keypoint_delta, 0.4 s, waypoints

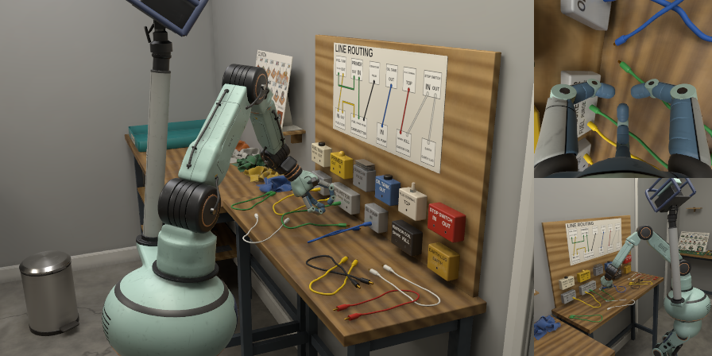R 180 651 1758, 66 75 -3, -75 66 3, 26, tips 0 -21 133, 18 10 133, -18 10 133. Base. Camera 714, -1 29 96, 100 2 0

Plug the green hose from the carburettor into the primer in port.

R554542484503498499497504499t500500500i500500500m500500500
